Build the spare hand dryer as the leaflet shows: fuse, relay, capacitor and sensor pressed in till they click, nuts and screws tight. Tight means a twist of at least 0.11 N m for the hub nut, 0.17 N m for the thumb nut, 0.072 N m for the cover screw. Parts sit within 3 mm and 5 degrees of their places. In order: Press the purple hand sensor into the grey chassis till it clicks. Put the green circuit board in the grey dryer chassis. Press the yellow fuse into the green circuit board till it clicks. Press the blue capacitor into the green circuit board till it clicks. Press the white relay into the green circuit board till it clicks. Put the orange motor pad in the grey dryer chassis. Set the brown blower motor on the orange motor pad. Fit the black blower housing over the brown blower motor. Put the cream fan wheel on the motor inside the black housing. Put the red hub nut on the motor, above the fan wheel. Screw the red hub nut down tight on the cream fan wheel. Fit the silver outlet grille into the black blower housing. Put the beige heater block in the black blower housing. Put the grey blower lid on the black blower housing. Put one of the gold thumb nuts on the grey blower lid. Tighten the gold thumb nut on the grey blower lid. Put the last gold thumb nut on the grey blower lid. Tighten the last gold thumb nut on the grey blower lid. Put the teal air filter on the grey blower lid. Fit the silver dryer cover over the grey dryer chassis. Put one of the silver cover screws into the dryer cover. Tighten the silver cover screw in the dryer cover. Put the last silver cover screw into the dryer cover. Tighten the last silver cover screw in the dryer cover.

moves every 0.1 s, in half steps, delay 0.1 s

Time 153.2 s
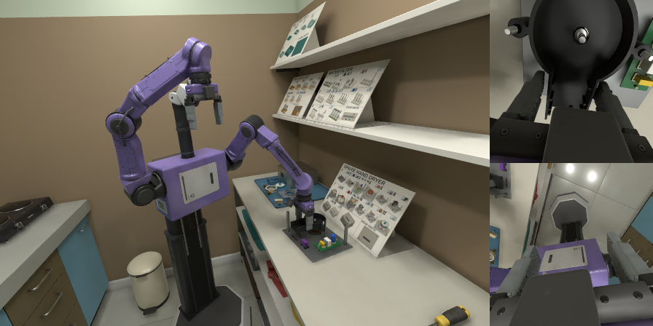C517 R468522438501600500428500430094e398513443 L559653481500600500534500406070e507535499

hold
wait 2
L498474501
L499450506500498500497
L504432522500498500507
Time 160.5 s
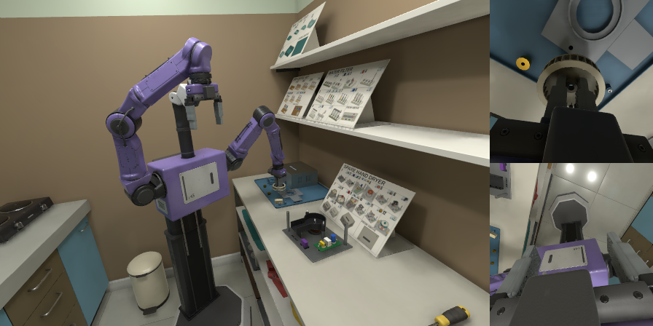C517 R468522438500600500428500430094e398513443 L547648578500600500560500420016e522528531

L540476358500512500500
L540476358499512498500e442498406
L540476358499512498500
L542474356497512500500
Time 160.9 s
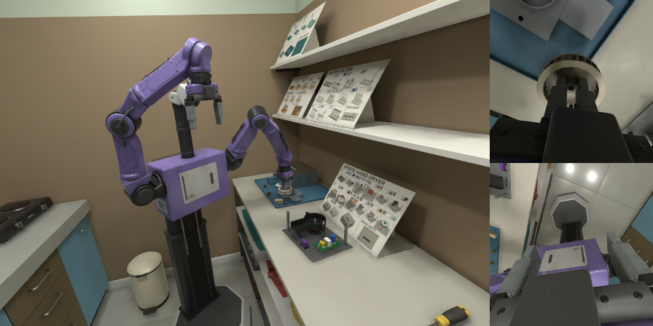C517 R468522438500600500428500430094e398513443 L554644554501600501554500416016e513527516

L542474356498514501500
L542474356498514501500
L542476356498514501500
L541476355497512500500e461508464
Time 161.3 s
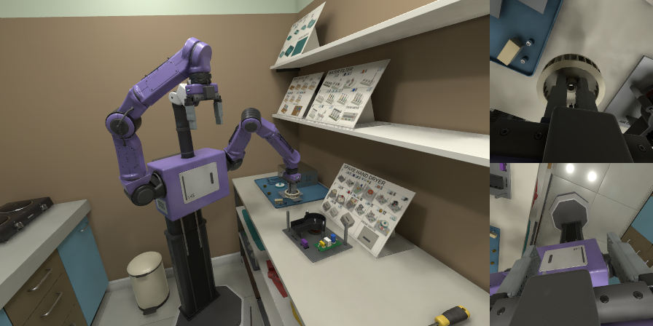C517 R468522438500600500428500430094e398513443 L560640535500600501549501413016e505529505

L541478355497512500500e474502482
L542482354497512500500e487502492
L543486355497512500500e504502499
L543492355499512498500e510512490
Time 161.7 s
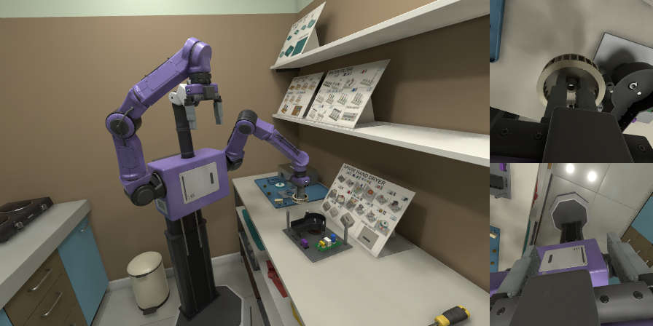C517 R468522438501600500428500430094e398513443 L567637510500600501542501409016e502530502

L543498358499512498500e521518488
L538510371499512498500e528526487
L532520391497510500500
L523530422
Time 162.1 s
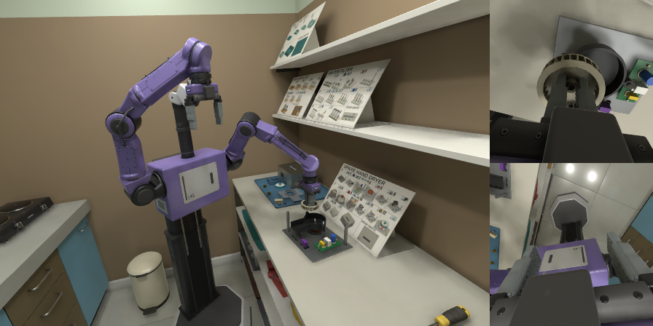C517 R468522438501600500428500430094e398513443 L572639493500600501537501407016e505533500

L515534452497504500500
L508528477
hold
L502506496
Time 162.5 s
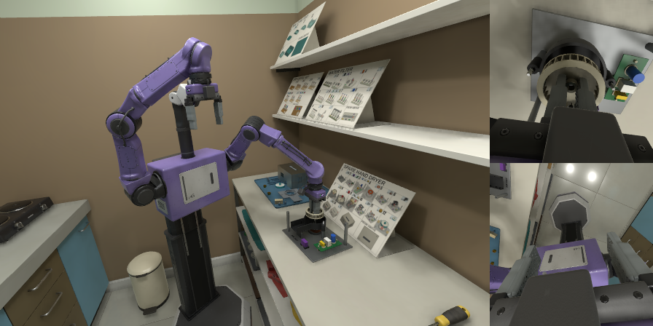C517 R468522438501600500428500430094e398513443 L574643487500600500536500407016e508537498

hold
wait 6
L501500502
hold
hold
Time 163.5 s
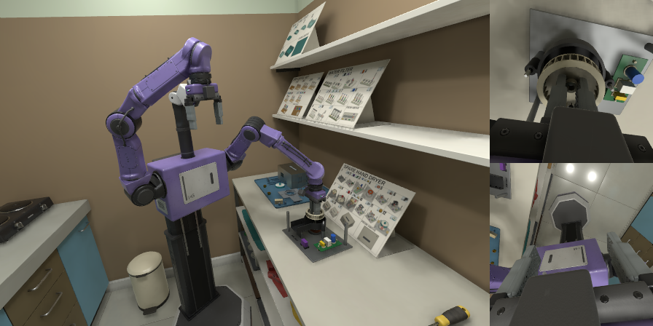C517 R468522438501600500428500430094e398513443 L574643486501600500536500407016e508537498

L500512500
L500524500
L499534498
L500534500502500499500
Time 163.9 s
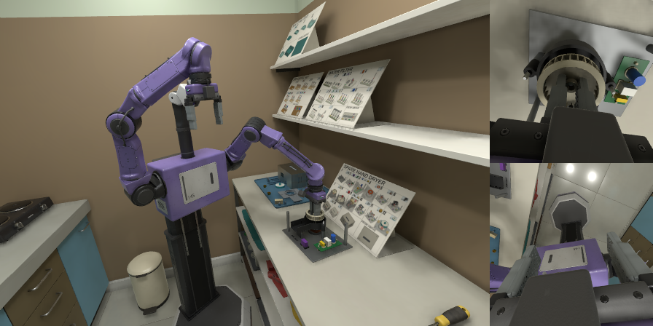C517 R468522438501600500428500430094e398513443 L574646486500600500536500407016e510538498

L500532500
L500528500
L499520498500500500500
hold
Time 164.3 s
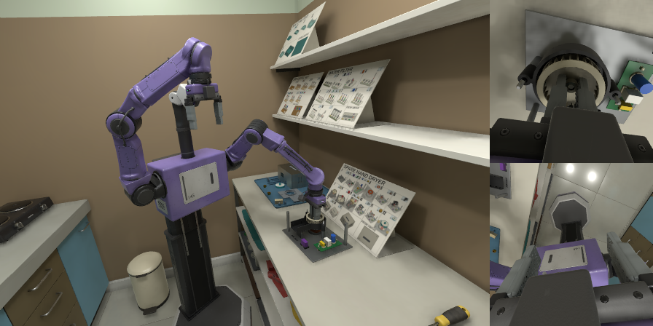C517 R468522438501600500428500430094e398513443 L574651486501600500536500407016e511540497

hold
hold
hold
L500510500
L500518500
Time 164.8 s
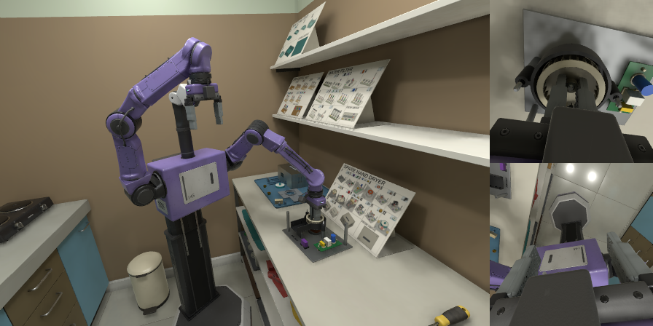C517 R468522438501600500428500430094e398513443 L574651486501600500536500407016e512541497

L500520500
hold
hold
hold
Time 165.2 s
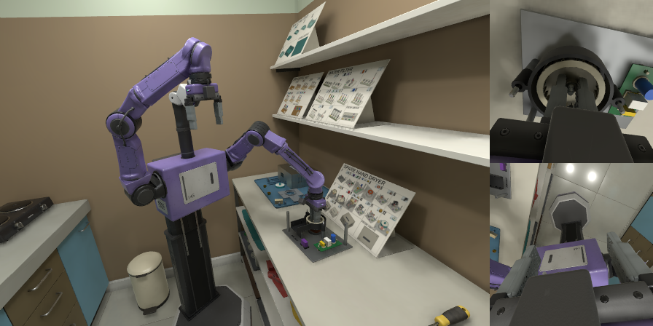C517 R468522438501600500428500430094e398513443 L574654486501600500536500407016e513542496

L498502501500500500515
L498502501500500500513
hold
hold
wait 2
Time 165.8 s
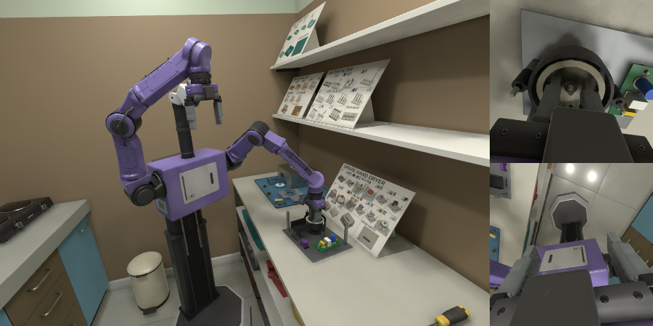C517 R468522438501600500428500430094e398513443 L574654486501600500536500407029e513542497

L501476502
L501450504
L503428518502506499500
L503422538500512497500e469454522
L505438573502522496500e480454534
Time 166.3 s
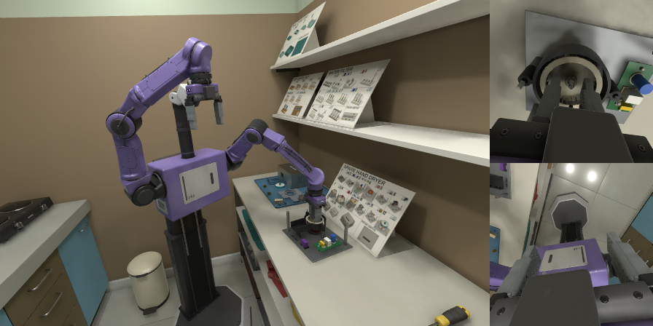C517 R468522438500600500428500430094e398513443 L574645488501600501534500406029e509537499

L509460605503530493500
L518484630503536490500
L524500643503542490504
L532510647502544489500
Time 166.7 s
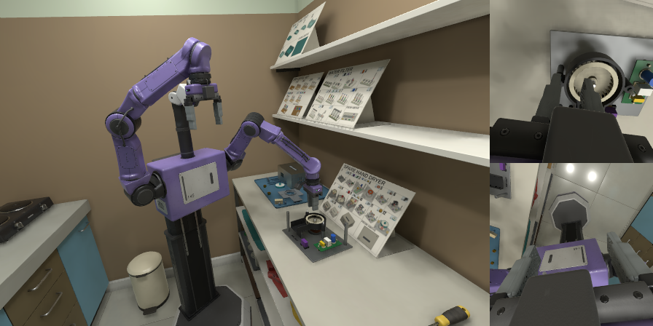C517 R468522438501600500428500430094e398513443 L576641503505600501520500402029e510531507

L538514648502546489497
L547516646502548489500
L554516643501548487500
L563516639501548487500
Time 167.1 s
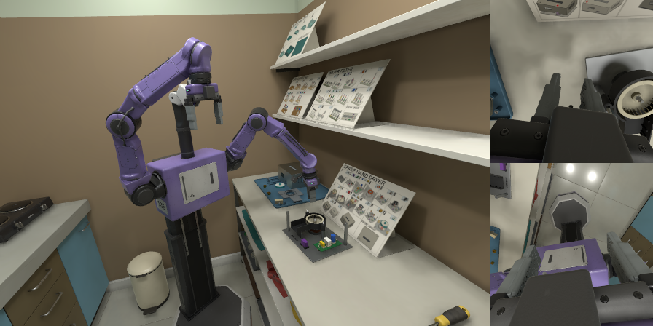C517 R468522438501600500428500430094e398513443 L583643528512599499492500400030e519528523

L573518635499548488500
L581518629498548487500e555530623
L587518624498548487500
L595516619496548488500
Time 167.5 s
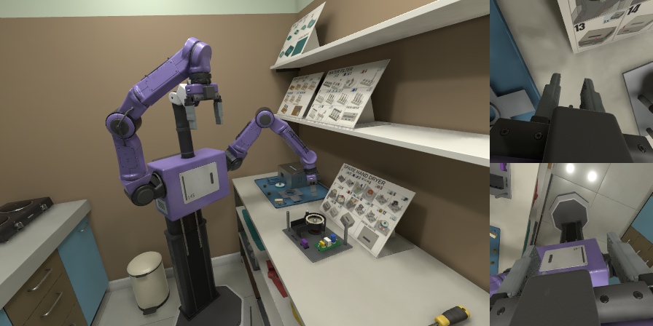C517 R468522438501600500428500430094e398513443 L593645546516599494470499405030e527531543

L604514613496548488500
L610514608495546489500
L614514600495546489500
L616514592495544489500
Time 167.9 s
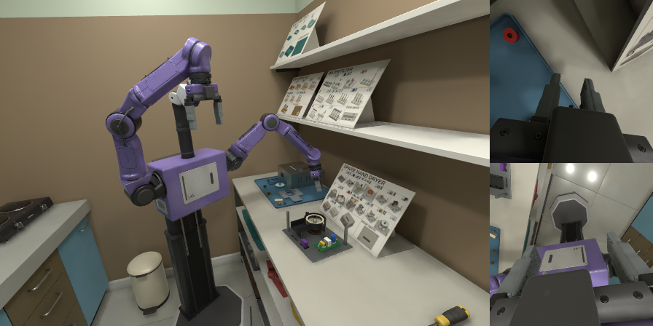C517 R468522438501600500428500430094e398513443 L611648565519597486444499417030e535543561

L610512581495540489500
L591510565496530491500
L568506550497522492500
L541500532
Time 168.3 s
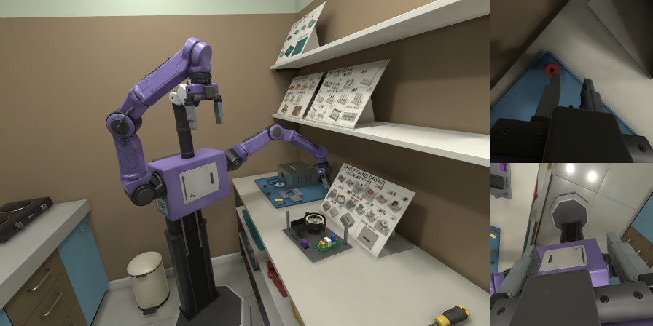C517 R468522438501600500428500430094e398513443 L625650574520596480430499429030e541561570

hold
hold
hold
hold
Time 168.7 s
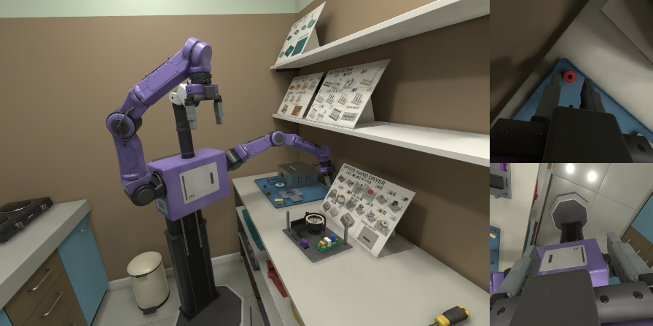C517 R468522438501600500428500430094e398513443 L628650578520596479427500431030e542565571

L502500499
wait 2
L500520500
L497542500
L496566501
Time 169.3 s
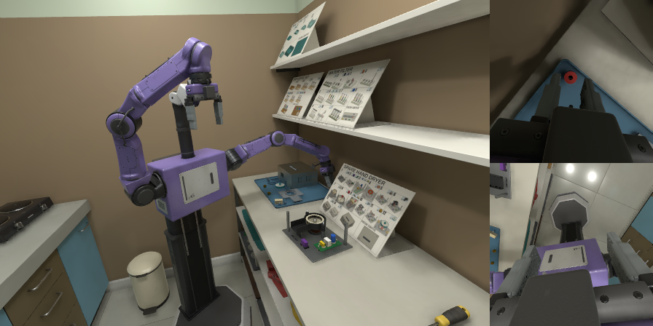C517 R468522438501600500428500430094e398513443 L628651577521595479427500431030e542566571

L498574501
L498568501
L500554500
L498534501
